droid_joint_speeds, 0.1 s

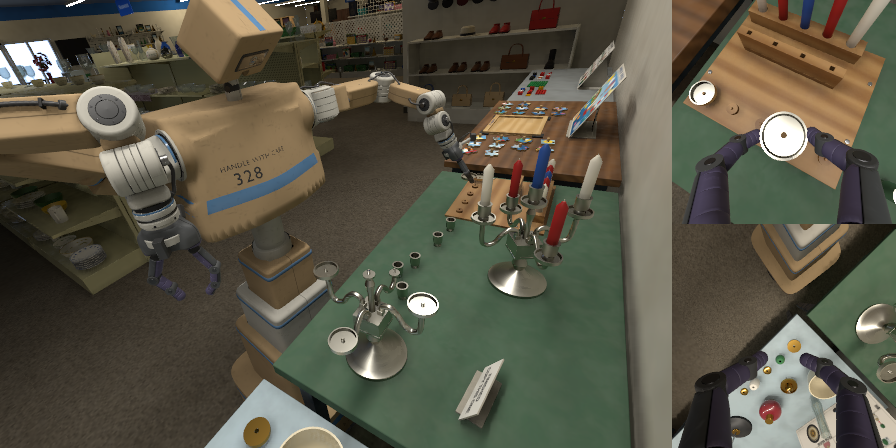R joints 145 51 -122 133 -77 31 114, 288 -324 262, 0 0 -100, 62 78 0, 36, tips 0 -27 146, 0 26 146. L joints 101 94 -112 99 -54 -23 -141, 350 655 104, 39 32 -86, 64 -77 0, 47, tips 0 32 146, 0 -32 146. Torso joints 482. Base. Camera 803 -426 637, -63 57 -53, 72 69 -12

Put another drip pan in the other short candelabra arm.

[0.00, 0.00, 0.00, 0.00, 0.00, 0.00, 0.00, 0.71, 0.000, 0.000, 0.000, 0.000, 0.000, 0.000, -0.01, -0.05, 0.20, 0.69, -0.32, -0.25, 0.28, 0.74, 0.000, 0.000, 0.000, 0.000, 0.000, 0.000, 0.000, 0.000, 0.000, 0.00]
